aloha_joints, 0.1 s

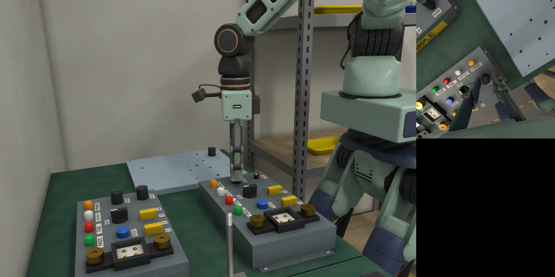R joints -55 49 -62 125 64 48 151, 419 30 63, 0 0 -100, -35 -94 0, 31. Torso joints 381. Base. Camera 713 704 348, -31 -91 -28, -94 33 -3
[-0.961, 0.860, -1.083, 2.178, 1.110, 0.842, 2.642, 0.22, 0.381, 0.000, 0.000, 0.000]

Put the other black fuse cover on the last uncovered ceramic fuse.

[-0.965, 0.854, -1.093, 2.176, 1.099, 0.849, 2.647, 0.22, 0.381, 0.000, 0.000, 0.000]
